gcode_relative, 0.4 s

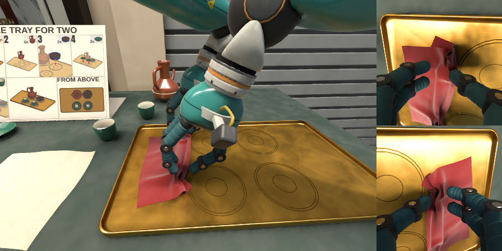R 385 75 53, -10 35 -93, -28 89 36, 20, tips 0 -19 145, 12 18 147, -12 18 147. L 507 111 51, -11 35 -93, 27 -89 -36, 24, tips 0 21 146, 12 -19 147, -12 -20 147. Base. Head 14 32. Camera 195 21 257, 82 20 -53, 24 -97 0

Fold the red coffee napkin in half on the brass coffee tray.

T1 G91 G1 X-0.1 Y-2.5 Z37.5 A-10.6 B-3.3 C0.2 S49.8
T1 M100 (thumb) 0.0 -11.3 0.3
T1 M100 (index) 0.0 11.8 0.3
T1 M100 (middle) 0.0 11.0 0.2
T2 G91 G1 X0.6 Y-2.1 Z37.1 A-10.8 B-3.2 C0.2 S49.9
T2 M100 (thumb) 0.0 9.7 0.1
T2 M100 (index) 0.0 -9.4 0.0
T2 M100 (middle) 0.0 -8.7 0.0
